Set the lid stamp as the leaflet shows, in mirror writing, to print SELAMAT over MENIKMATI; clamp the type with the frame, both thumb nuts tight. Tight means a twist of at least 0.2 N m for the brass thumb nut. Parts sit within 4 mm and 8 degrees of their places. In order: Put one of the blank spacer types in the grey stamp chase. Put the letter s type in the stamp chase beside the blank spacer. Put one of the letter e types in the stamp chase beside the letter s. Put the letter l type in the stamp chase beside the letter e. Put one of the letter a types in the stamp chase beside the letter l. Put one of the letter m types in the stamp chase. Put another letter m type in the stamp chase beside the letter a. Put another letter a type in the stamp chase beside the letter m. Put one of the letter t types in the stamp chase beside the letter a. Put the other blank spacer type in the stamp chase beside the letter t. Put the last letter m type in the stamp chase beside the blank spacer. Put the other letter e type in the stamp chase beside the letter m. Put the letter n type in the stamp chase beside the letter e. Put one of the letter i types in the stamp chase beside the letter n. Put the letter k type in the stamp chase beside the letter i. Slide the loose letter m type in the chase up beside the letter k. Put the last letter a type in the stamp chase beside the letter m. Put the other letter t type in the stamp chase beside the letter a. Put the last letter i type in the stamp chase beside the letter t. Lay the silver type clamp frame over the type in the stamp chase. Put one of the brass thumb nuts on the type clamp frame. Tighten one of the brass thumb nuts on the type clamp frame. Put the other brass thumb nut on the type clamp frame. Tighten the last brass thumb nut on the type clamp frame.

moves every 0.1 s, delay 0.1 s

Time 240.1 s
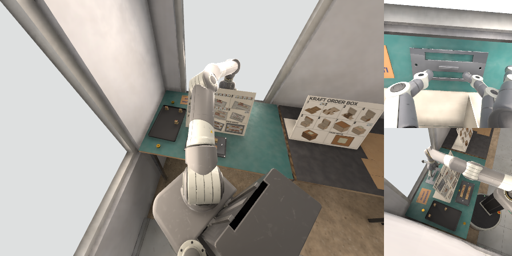C554 R561691459501600507598500482069t500453676i530625657m500545678r470625657e510595372 E458554

R500511500
R500514500
R500515500
R500513500
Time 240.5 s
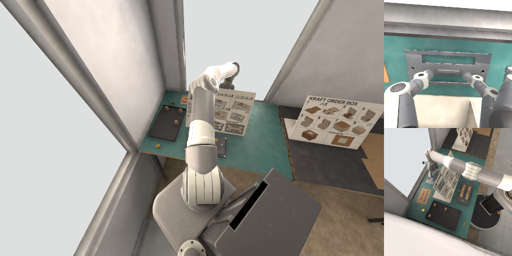C554 R561696459501600507598500482069t500453676i530625657m500545678r470625657e511598373 E458554

R500509500
R500506500
R500503500
hold
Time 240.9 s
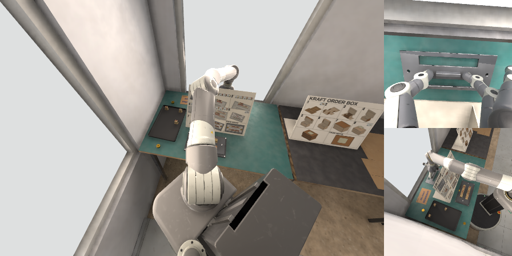C554 R561699459501600507598500482069t500453676i530625657m500545678r470625657e511600374 E458554

hold
R500502500t500505500m500495500
hold
hold
Rt500505500m500495500
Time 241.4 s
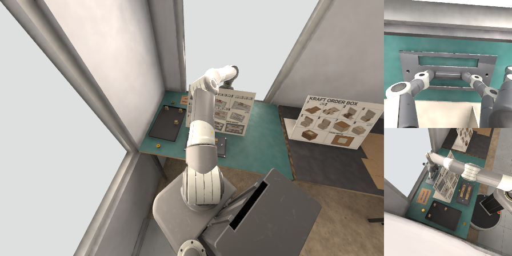C554 R561699459502600507598500482063t500456676i530625657m500542678r470625657e511600374 E458554

Rt500505500m500495500
Rt500505500
Rt500505500m500495500
Rt500501500m500499500
Rt500507499i500497503m500489498r500498502
Rt500515497i500493506m500478495r500494505
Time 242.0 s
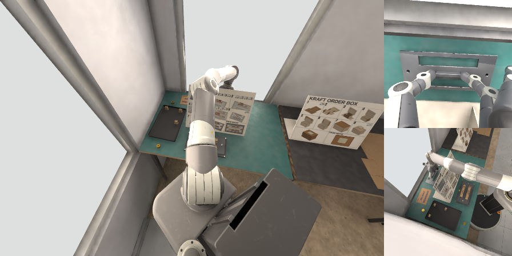C554 R561699459501600507598500482056t500459676i530624658m500539678r470624658e512600374 E458554

Rt500520495i500493506m500470491r500493506
Ri500492506r500493506
Rt500521495i500492506m500470492r500492506
Ri500492506r500492506
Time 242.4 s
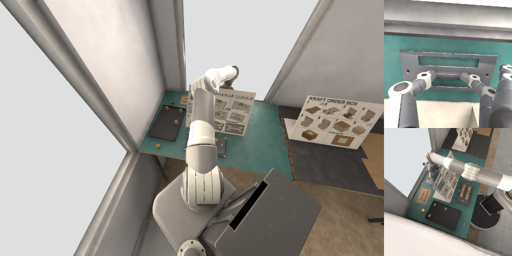C554 R561699459501600507598500482054t500460676i530615665m500538677r470616664e512600374 E458554

Ri500492505r500492506
R500500499i500492505m500470491r500492505
R500497499i500492505r500495503
R500492499i500492505
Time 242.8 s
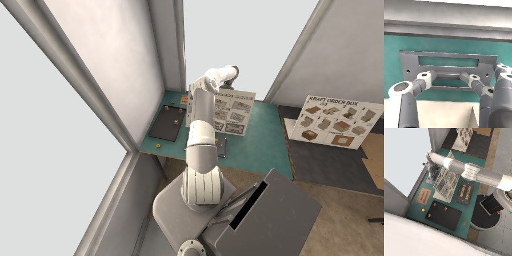C554 R561699459501600507598500482053t500461676i530604672m500538678r470606671e511599373 E458554

R499482499i500493504r500496502
R499474498
R500467497r500495503
R500462496r500495502
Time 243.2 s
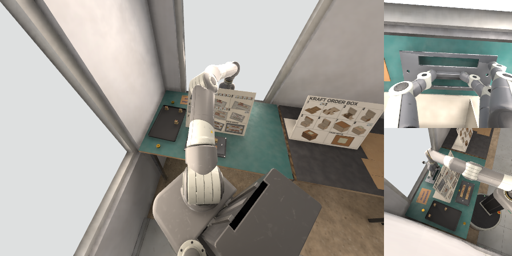C554 R561689458501600508598500482053t500461676i530599675m500538678r470602673e510593372 E458554

R499457496
R498454496
R499451496i500499500r500496502
R500449497
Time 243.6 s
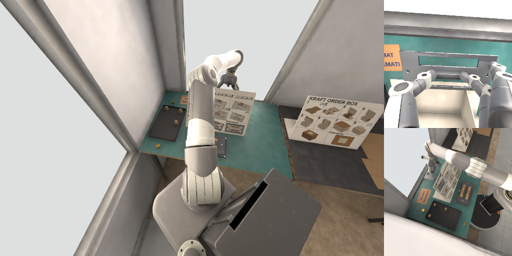C554 R560670456502600508598500482053t500461676i530598675m500538678r470598675e508582368 E458554

R500448498i500498500
R500449499i500497501
R500450500e506491496
R500451500
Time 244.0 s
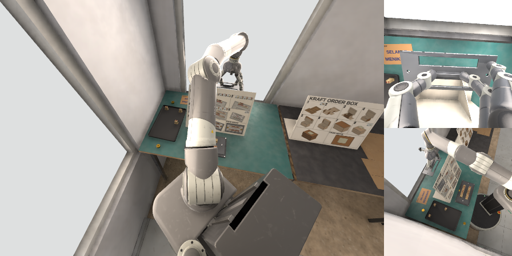C554 R560647456502600508598500482053t500461676i530596676m500538678r470595677e510575365 E458554

R498455500
R497458498
R493464488
R489469476
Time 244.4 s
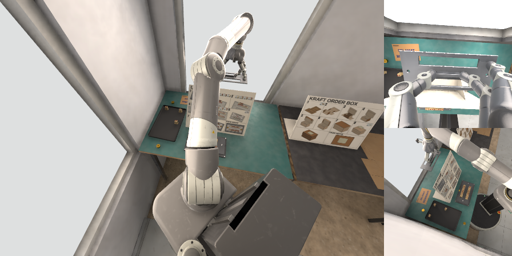C554 R559630454501600508598500482053t500461676i530595676m500538678r470595677e510569362 E458554

R484476465
R482484459
R481491456
R480498452
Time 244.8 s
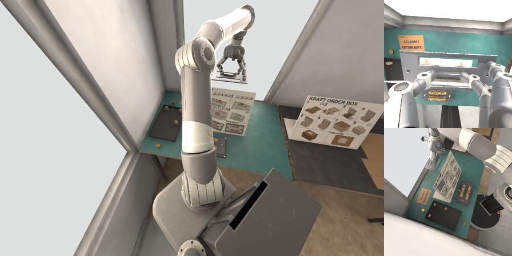C554 R552622437501600508598500482053t500461676i530595676m500538678r470595677e497551348 E458554

R478505448
R476512443e473470455
R475518440
R474524440
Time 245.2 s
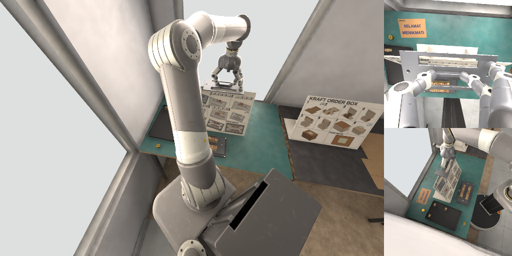C554 R542627413501600509598500482053t500461676i530595676m500538678r470595677e486537327 E458554

R475528441
R477530445
R478530449
R479530451
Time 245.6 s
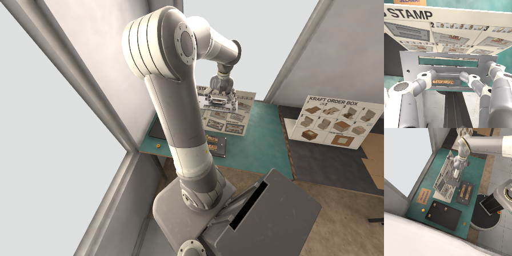C554 R532640389501600508598500482053t500461676i530595676m500538678r470595677e486527307 E458554

R479534451
R479539450
R482542458
R487542470
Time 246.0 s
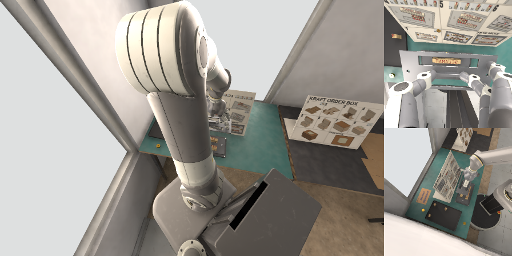C554 R523657368501600508598500482053t500461676i530595676m500538678r470595677e490524296 E458554

R493539484e483508524
R497535494e477514534
R499533498e482516536
R500532499
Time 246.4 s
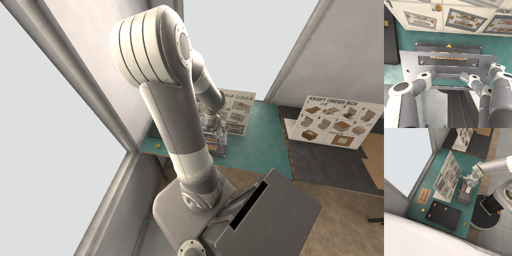C554 R521676363502600507598500482053t500461676i530595676m500538678r470595677e482529309 E458554

R501529500
R501525500
R500518500
R500511500
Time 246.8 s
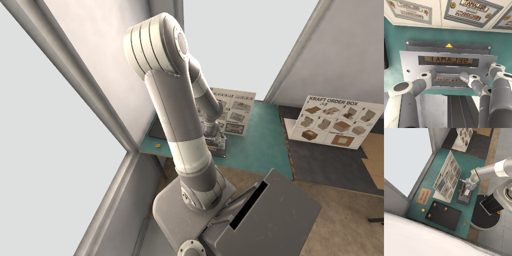C554 R521686363502600507598500482053t500461676i530595676m500538678r470595677e482534320 E458554

R500505500
hold
hold
R500499500
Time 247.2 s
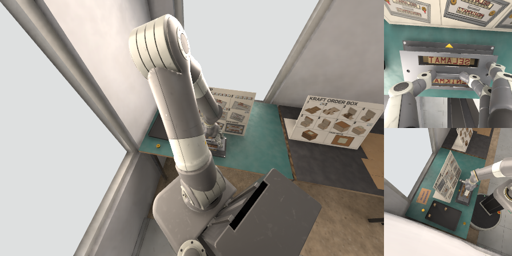C554 R521688363501600507598500482053t500461676i530595676m500538678r470595677e483535322 E458554

hold
hold
R499501501499501500500
R499502501
R500504500
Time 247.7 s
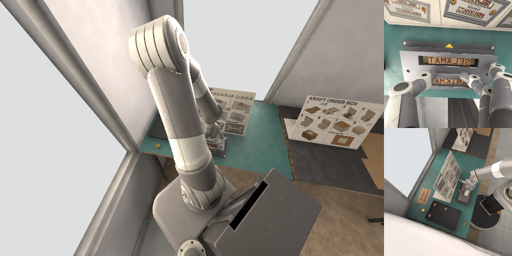C554 R521688364501600506598500481053t500461676i530595676m500538678r470595677e482535323 E458554

R501505500
R500505500
R500505500
R500506499
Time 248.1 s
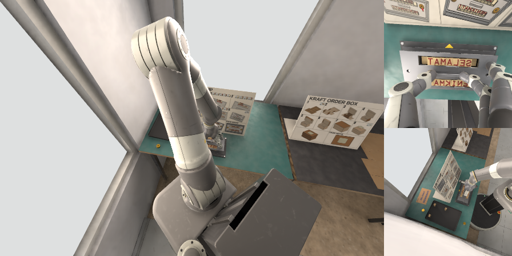C554 R521691364501600506598500481053t500461676i530595676m500538678r470595677e482537326 E458554

R500506500
R500506500
R500505500
R500503500
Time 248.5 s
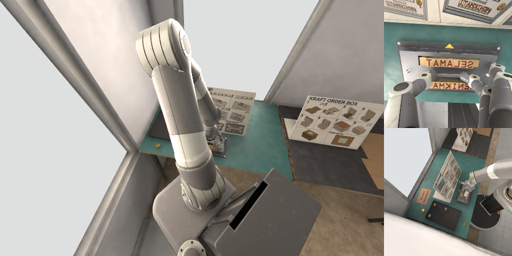C554 R521694363501600506598500481053t500461676i530595676m500538678r470595677e483538329 E458554

R500501500
hold
hold
hold
R500501500t500510498m500484497
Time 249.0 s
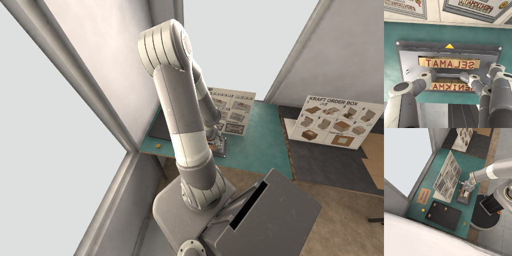C554 R521695364501600506598500481053t500461676i530595676m500538678r470595677e483539329 E458554

Rt500501500m500499500
Rt500498500m500501500
R500500500t500497500m500502500
R500499500t500496500m500503500
R500498500t500493500i500508496m500506500r500509496
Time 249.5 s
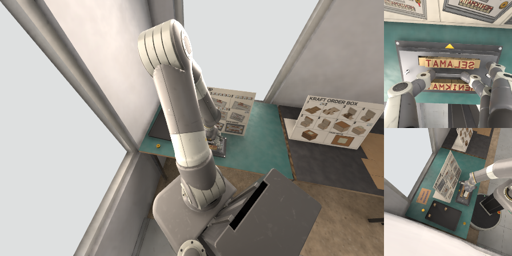C554 R521695364501600506598500481060t500458676i530595676m500541678r470595677e483539329 E458554

R500494500i500519490m500506500r500517491
R500491499t500496500i500520488m500504500r500517490
R500488499i500516489m500501500r500514491
R500488500i500511491r500511491
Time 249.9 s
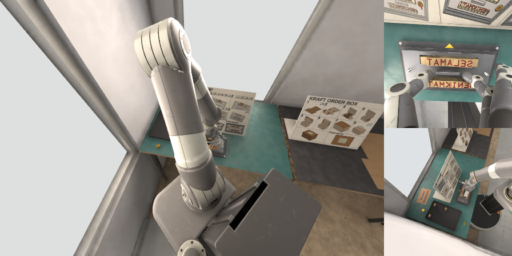C554 R521691363501600507598500481070t500453676i530614665m500546678r470613667e483536326 E458554

R500490501i500509492r500511491
R500494500i500507495r500505496
R500497500r500503497
Rr500505496
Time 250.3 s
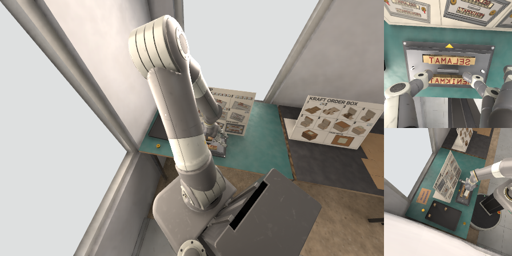C554 R521688364501600506598500481070t500453676i530625657m500546678r470620661e482535323 E458554

Rr500505496
hold
R499500500t500504500m500496500
R494499500t500512500m500488500
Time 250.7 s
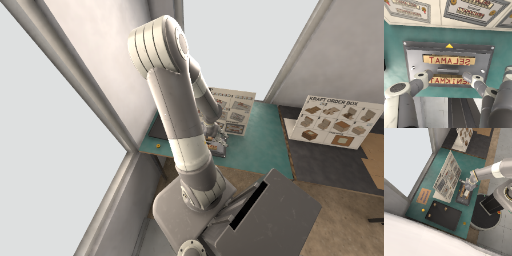C554 R520688364501600506598500481067t500454676i530625657m500544678r470623659e482535322 E458554

R487498500t500512500m500488500
R475498500500499501500t500512500m500488500
R463498501t500502500m500497500
R450499503499498500500t500509498i500496503m500488497r500499501
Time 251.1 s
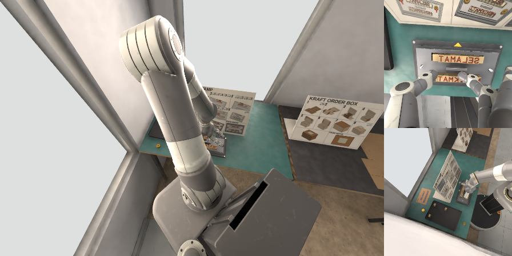C554 R510687364501600506598501482044t500465676i530625657m500532678r470623659e476534318 E458554

R441500505499497500500t500501500i500500499m500499500r500502498
R437500508499497500500t500508498i500498502m500489497r500500499
R437500512t500501501i500503498m500501502r500502498
R438500516500497501500t500505499i500499501m500493499r500502499
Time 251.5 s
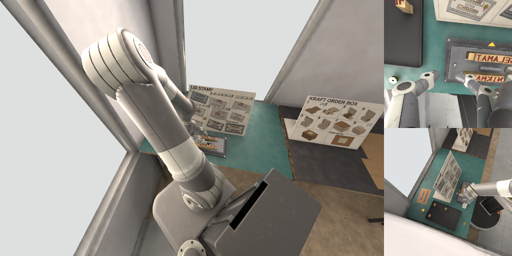C554 R479687368501600505599499486032t500470675i530624658m500526677r470620661e461538309 E458554

R439500521499496501500t500499501i500501499m500504502r500505496
R443500528499496501500
R446500534499496501500
R453500542499496501500
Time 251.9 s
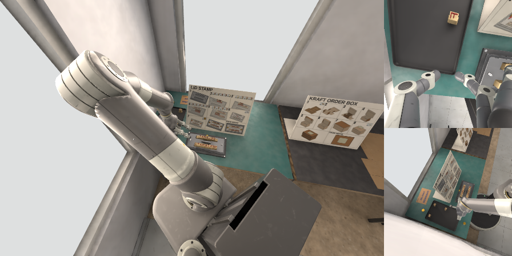C554 R457687379501600503600499491035t500470676i530624657m500528678r470624657e447547308 E458554

R462500550500496501500
R472500557500496502500
R482500562499497502500
R493500565499497501500
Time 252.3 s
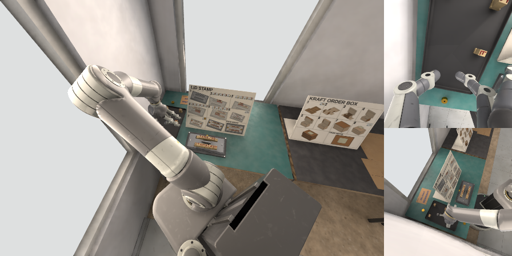C554 R443687406501600501600499497036t500469676i530624657m500528678r470624657e441560321 E458554

R501500566500496501500
R508499565500497502500
R514499564500497502500
R519500562501497501500
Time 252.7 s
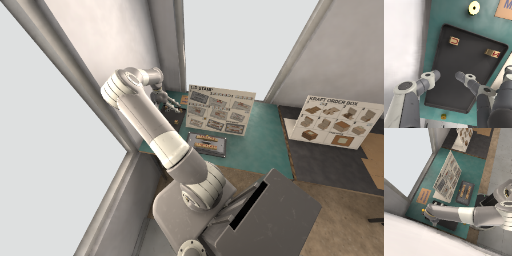C554 R445687431500600500600500501036t500469676i530624657m500528678r470624657e446575342 E458554

R521500558501498501500
R521500552501498501500
R521499547501498501500
R518502539
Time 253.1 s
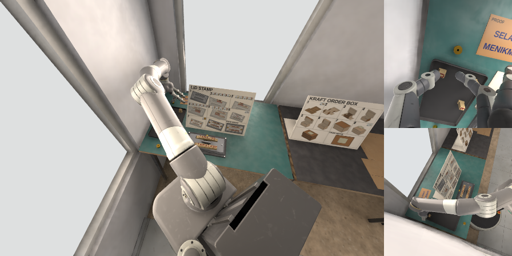C554 R454687455500600499600500505036t500469676i530625657m500528678r470625657e459592359 E458554

R515508530501499501500
R511512519
R506512510
R502508503
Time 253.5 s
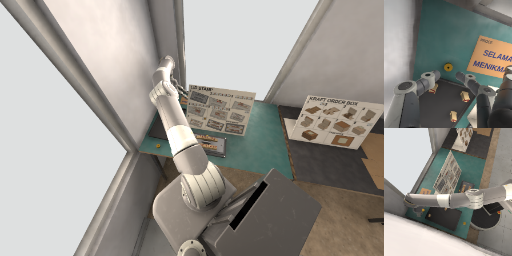C554 R457691462500600499600500506036t500469676i530625657m500528678r470625657e468604366 E458554

R501504501
hold
hold
hold
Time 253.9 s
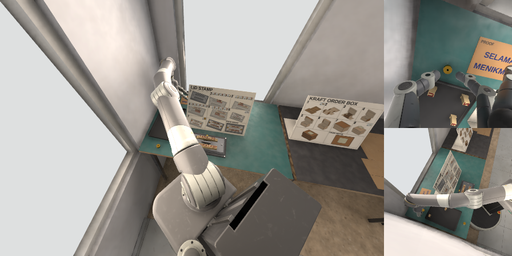C554 R457692463500600500600500506036t500469676i530625657m500528678r470625657e468604366 E458554

hold
R500505499
R500510498
R499514498
R499515499
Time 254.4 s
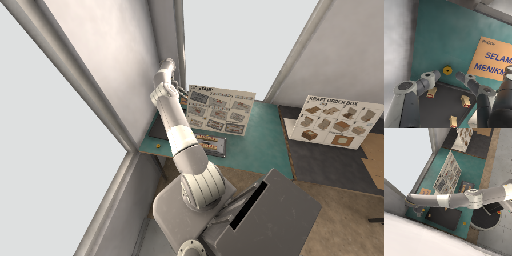C554 R457695462500600500600500506036t500469676i530625657m500528678r470625657e468605366 E458554

R500514500
R501510500
R500504500
R500501500
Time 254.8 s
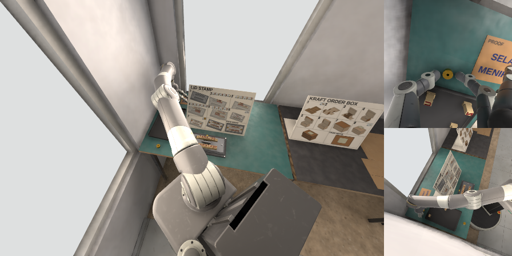C554 R457701462500600500600500506036t500469676i530625657m500528678r470625657e468608367 E458554

hold
R500500500500500499500
hold
hold
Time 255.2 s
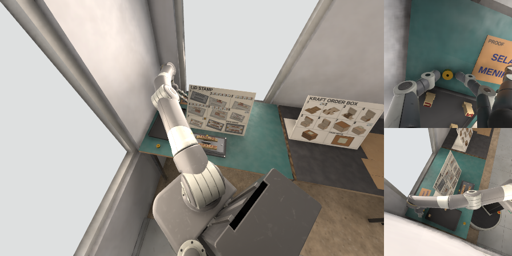C554 R457701462500600500600500506036t500469676i530625657m500528678r470625657e468608367 E458554

Rt500504500m500496500
Rt500505500m500495500
Rm500495500
Rt500505500m500495500
Rt500505500m500495500
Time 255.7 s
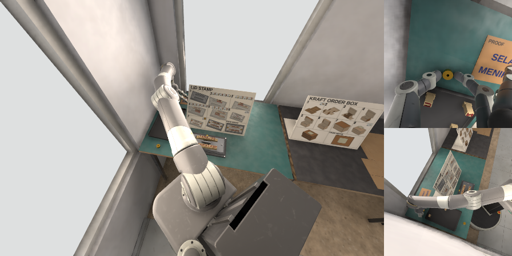C554 R457701462500600500600500506027t500473676i530625657m500524678r470625657e468608367 E458554

Rm500495500
Rt500499500m500499500
Rt500504498i500498502m500492497r500498501
Rt500510496i500494505m500484493r500495505
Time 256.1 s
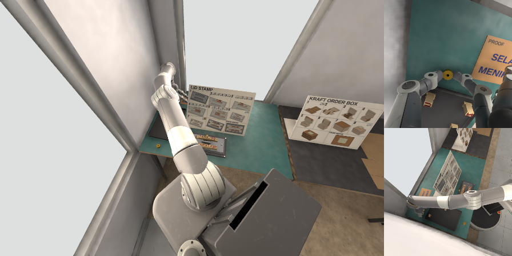C554 R457701462500600500600500506022t500476676i530625657m500521678r470624658e468608367 E458554

Rt500515495i500493506m500478491r500493506
Ri500493506m500480492r500492506
R500500500i500492506r500492506
Ri500492506m500480492r500492506
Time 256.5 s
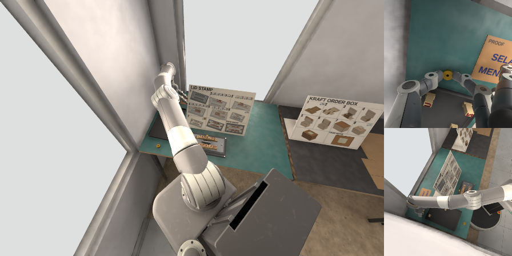C554 R457701462500600500600500506018t500477675i530616664m500519677r470615665e468608367 E458554

Ri500492506r500492505
Ri500492505r500492505
Rr500492505
Ri500497502r500492505
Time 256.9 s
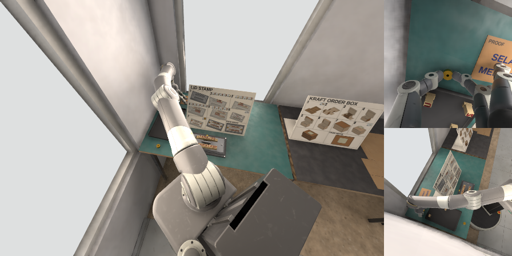C554 R457701462500600500600500506018t500477675i530605672m500519677r470605672e468608367 E458554

Ri500496502r500492504
R500498500
R500491500i500498501r500496502
R500482500i500497501r500496502
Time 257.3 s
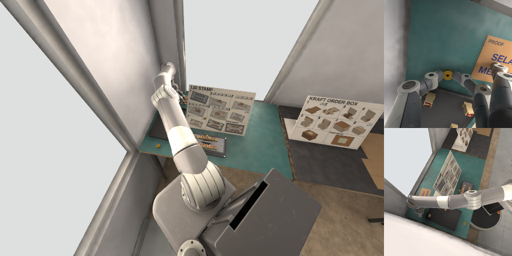C554 R457698462500600500600500506018t500477675i530603673m500519677r470597675e468607366 E458554

R499473499
R498469497
R494475489500501500500i500496502r500499500
R488485480500503500500i500495502
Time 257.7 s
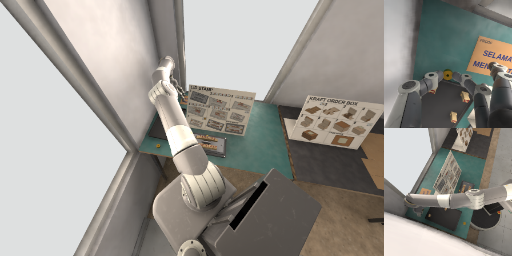C554 R455687459500600500600500504018t500477675i530598675m500519677r470594677e465598363 E458554

R483493469500509500500e468472475
R482498460499515500500
R484500452499524499500
R489499447500534499500
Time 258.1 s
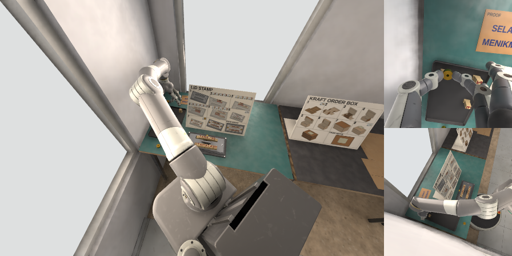C554 R448686440500600500597500474018t500477675i530595676m500519677r470594676e450584350 E458554

R497499444500541499500
R507499442499547499500
R517500441499548500500
R527500443499542500500
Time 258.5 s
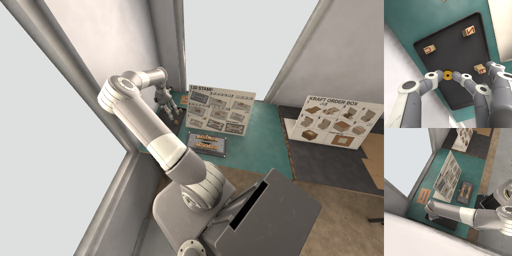C554 R451686418499600501564501423018t500477675i530595676m500519677r470594676e438573329 E458554

R537500446499533499500e487486468
R544500450498522499500e495485476
R547500454498512499500
R551500458499505499500
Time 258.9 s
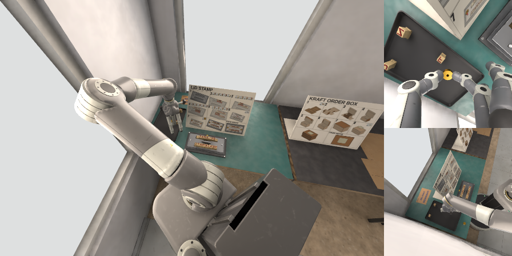C554 R469686395500600501532501405018t500477675i530595676m500519677r470594676e436565318 E458554

R554500462
R556500465
R558500468
R559500469
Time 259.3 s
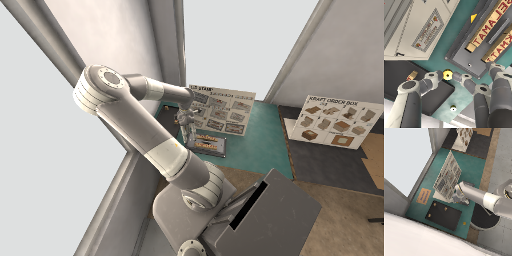C554 R497686378500600501531501405018t500478675i530595676m500519677r470594676e445555319 E458554

R560500471
R561499472
R561499474
R560500476
